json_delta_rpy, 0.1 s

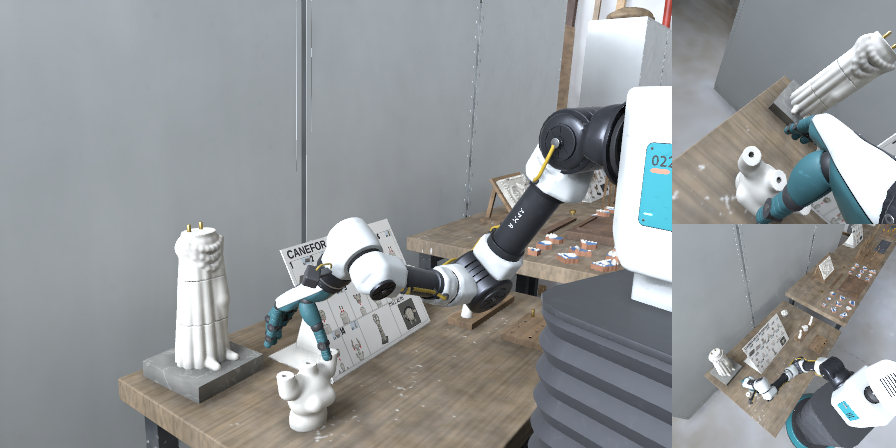R 387 -437 158, -2 1 -100, 51 -86 -2, 96, tips 15 -13 123, 21 106 124, 4 106 126, -13 107 121, -28 105 102. Base. Camera 781 358 585, -50 -84 -22, -86 51 1

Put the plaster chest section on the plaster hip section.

{"arm": {"position": {"x": -5.2, "y": 0.5, "z": -2.8}, "rotation": {"roll": -0.2, "pitch": -0.6, "yaw": -2.8}}}
